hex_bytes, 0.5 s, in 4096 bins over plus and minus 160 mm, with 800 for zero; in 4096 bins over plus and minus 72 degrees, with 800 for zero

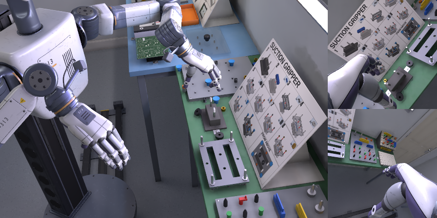R -203 626 605, 0 100 0, 89 0 -45, 96, tips 15 -12 123, 21 106 124, 4 106 125, -13 107 122, -28 104 102. L 57 776 1026, 0 100 0, -97 0 25, 87, tips 15 12 123, 18 -105 124, 4 -75 120, -13 -84 122, -27 -93 107. Base. Camera 1754, -6 64 76, 100 10 0

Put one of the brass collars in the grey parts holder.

8008008008008008000008008008008008008008008008008008008008008008008008008008008008003FE8008008007F38007FD81288E6A88178FD6178319955BA800800800
